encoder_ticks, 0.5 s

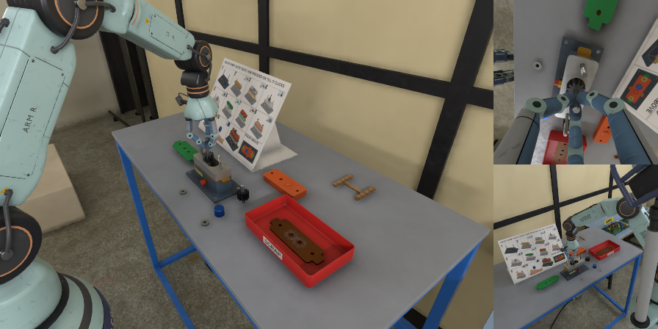R joints -34 27 90 -5 57 43, 448 292 134, 2 -1 -100, 99 -12 2, 4, tips 0 -9 146, 9 5 146, -10 5 146. Torso joints 307. Base. Camera 201 -495 568, 36 76 -53, 89 -45 -4
1665,2356,3076,1994,2698,2540,4,0,-9,146,9,5,146,-10,5,146,307,0,0,2048

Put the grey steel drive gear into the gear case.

1666,2366,3081,1993,2684,2540,0,0,2,140,-6,-3,137,7,-4,136,307,0,0,2048
